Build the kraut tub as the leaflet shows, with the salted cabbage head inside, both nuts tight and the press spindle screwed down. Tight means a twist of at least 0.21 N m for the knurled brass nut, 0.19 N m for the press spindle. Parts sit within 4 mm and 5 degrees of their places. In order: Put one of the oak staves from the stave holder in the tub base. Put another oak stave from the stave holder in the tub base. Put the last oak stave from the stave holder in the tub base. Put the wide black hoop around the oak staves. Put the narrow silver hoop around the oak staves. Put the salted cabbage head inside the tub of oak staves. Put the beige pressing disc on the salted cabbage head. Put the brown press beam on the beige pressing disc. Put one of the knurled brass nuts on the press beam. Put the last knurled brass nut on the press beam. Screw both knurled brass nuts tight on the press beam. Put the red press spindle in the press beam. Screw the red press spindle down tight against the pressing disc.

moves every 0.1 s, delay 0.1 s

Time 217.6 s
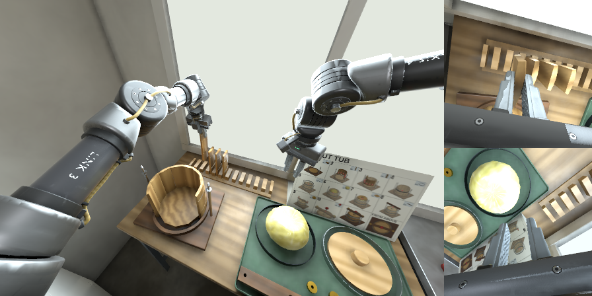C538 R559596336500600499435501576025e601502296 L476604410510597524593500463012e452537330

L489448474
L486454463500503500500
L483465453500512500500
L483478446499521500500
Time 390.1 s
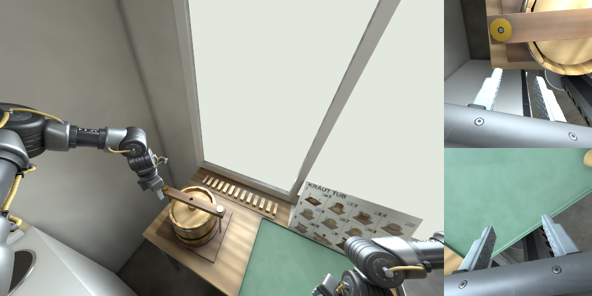C538 R588678263500600499561499420066e642583276 L428645347500600500577500437044e385544318

R546518463501495500500e533482413
R547518464501495500500
R546518466501496500500
R543517468501496501500
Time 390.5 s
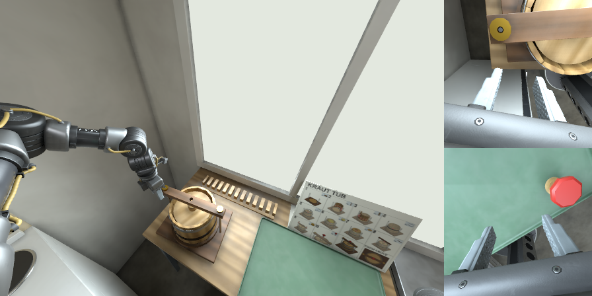C538 R608686247501600500566499424066e657577241 L428645347500600500578500437044e385544318

R537516471501496501500
R526512480
R516507488500499500500
R507503494500499500500
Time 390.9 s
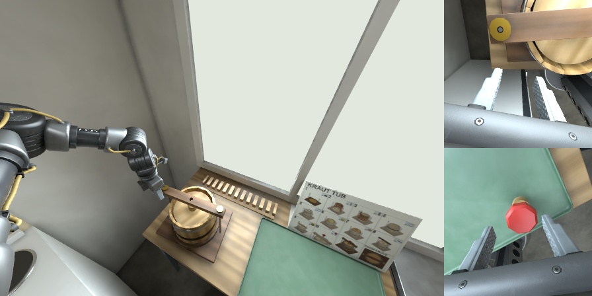C538 R622692237500600500569500427066e659571227 L428645347500600500578500437044e385544318

hold
hold
hold
hold
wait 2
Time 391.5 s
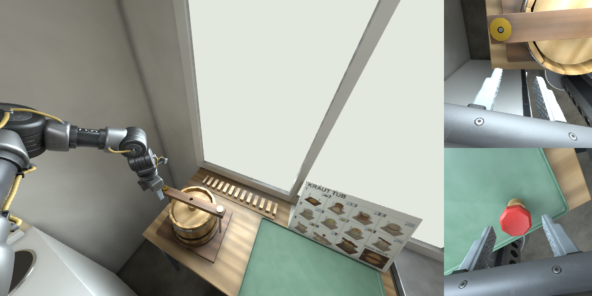C538 R623693236500600500569500428066e660570226 L428646347500600500577500437044e385544318

hold
L500501500
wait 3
R499503501500502500500
R498506501500504500500
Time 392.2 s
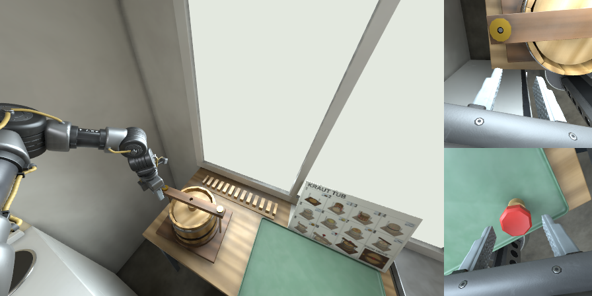C538 R623693236500600500569500428066e660570226 L428646347500600500577500437044e385544318

R498511501499504500500
R498515501499504500500
R498514501
R500509500500501500460
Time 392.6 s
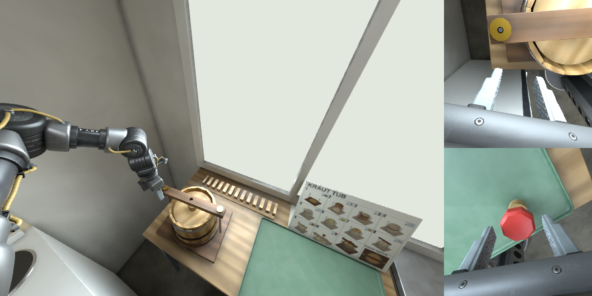C538 R622696236500600500566500424066e659574229 L428646347500600500577500437044e386544318

R500504499500500500460
R500501499500500500460
R500500500500500500460
R500500500500500500490
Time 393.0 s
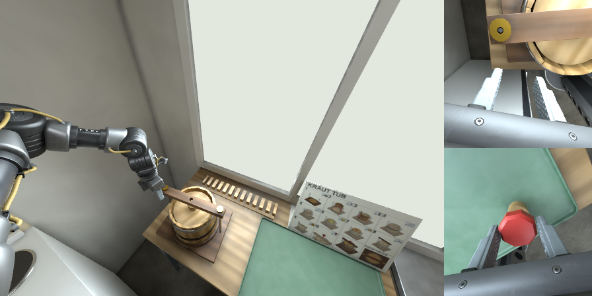C538 R622700236500600499564500423049e658576230 L428646347500600500577500437044e385544318

R500500500500500500490
R500499500500500500490
R500493500
R500485500
R499476501501499500500
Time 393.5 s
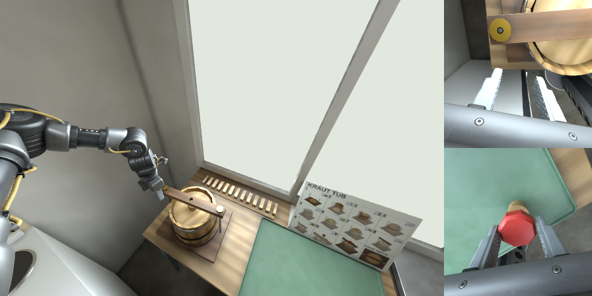C538 R622698236500600499564500423049e658575230 L428646347500600500578500437044e385544318

R496469504500496500500
R489473513500489500500
R481480524500480500500 L499500500
R472483534500471500500
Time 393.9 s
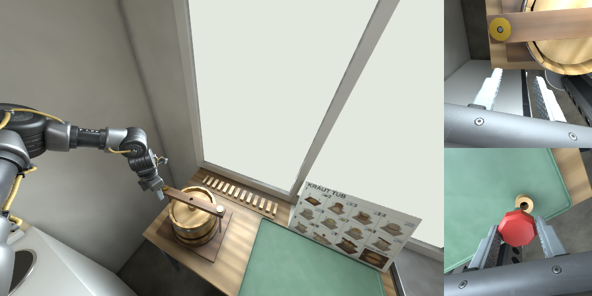C538 R619687240500600500573500431049e660568225 L428646348500600500577500437044e386544319

R467482540500466500500
R465481543500464500500
R464479544500463500500
R463478544500462499500
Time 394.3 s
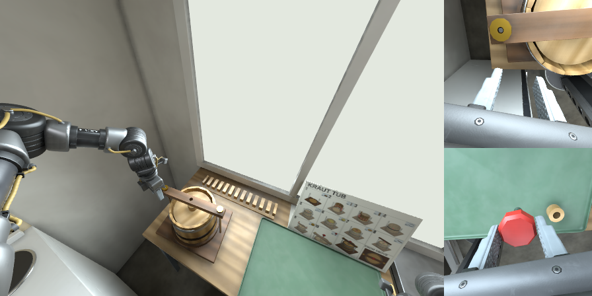C538 R605679257499600500597501475049e658574238 L428646347500600500577500437044e385544318

R463479543499462499500e475510577
R463479543499462499500e470503576
R463479544500462499500e465492574
R462479544500462500500e460480570
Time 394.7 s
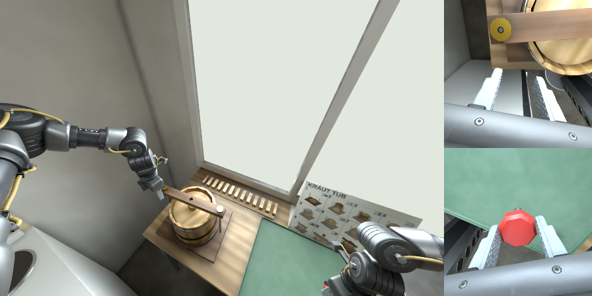C538 R590669275500600500595500531049e648578268 L428646347500600500577500437044e385544318

R463478543500462500500e458470563
R464478543500463500500e461473550
R464478543500463500500e460474542
R464479543500463500500e460471537
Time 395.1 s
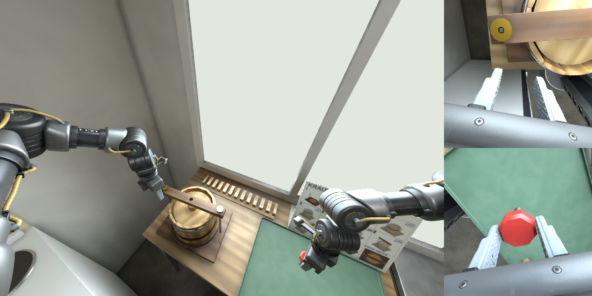C538 R574660294500600500564500577049e631569294 L428646347500600500578500437044e386544318

R464479543500462500500e460471532
R464480543500463500500e463476526
R462479544500462501500e463478522
R462478544500462501500
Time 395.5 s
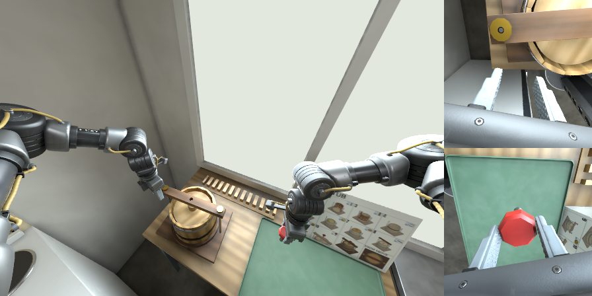C538 R559652312501600500514500599049e614557308 L428646347500600500577500437044e385544318

R463478544501463500500
R463479544501462500500
R464479543500462500500
R464479543500462500500
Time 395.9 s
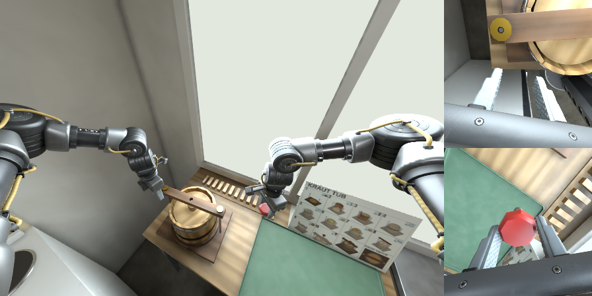C538 R543643331500600500459500591049e598549316 L428646347500600500577500437044e385544318

R466479542501464500500
R471482536501469501500
R476485529501474501500
R483489520501482500500
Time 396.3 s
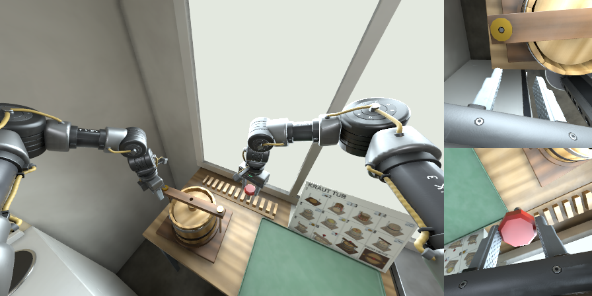C538 R530635346500600500423500564049e580542320 L428646347500600500577500437044e386544318

R490493512501489500500
R496497505500495500500
R499499501500498500500
hold
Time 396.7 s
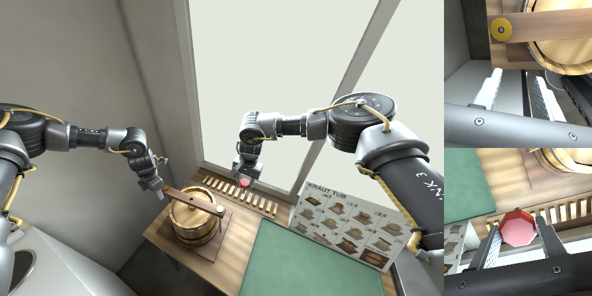C538 R525632352500600500413500549049e572539320 L428646347500600500577500437044e386544318

hold
R500499500 B500500501
B500500508
B500500523
B500500539
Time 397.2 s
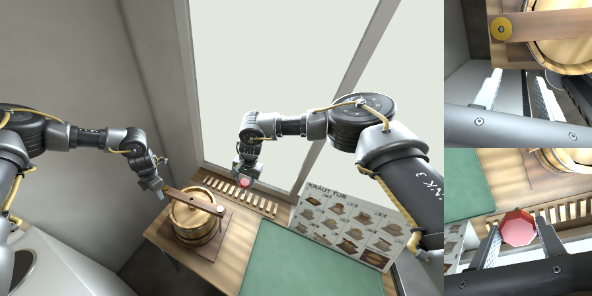C538 R525632352500600501413500548049e572539320 L428646347500600500577500437044e385544318

R497499499 L497500499 B500500553
R496499499 B500500563
R496499499 L497500498 B500500570
B500500572
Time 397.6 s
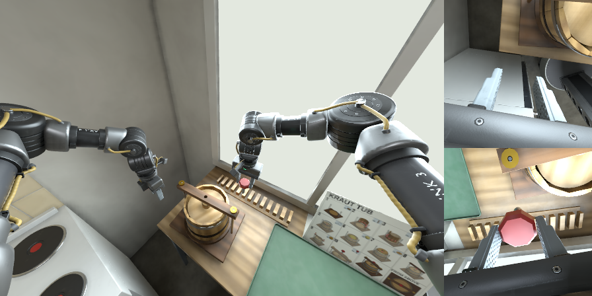C538 R524632352500600500413500548049e572539320 L428646347500600500578500437044e385544318

R501499499500499500500 L500499499 B500500570
B500500564
B500500554
B500500540
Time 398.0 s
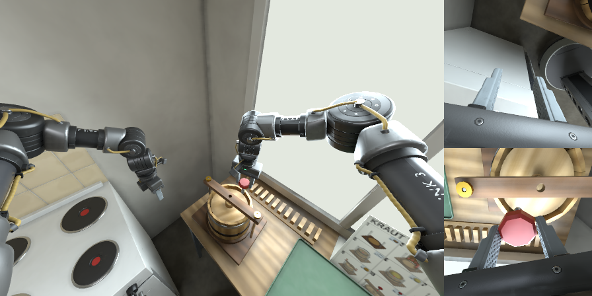C538 R525632352500600500412500548049e572539320 L428646347500600500577500437044e385544318

R502500500 L502500500 B500500524
R503500500 L503500501
R504500500500501501500 L504499501
hold
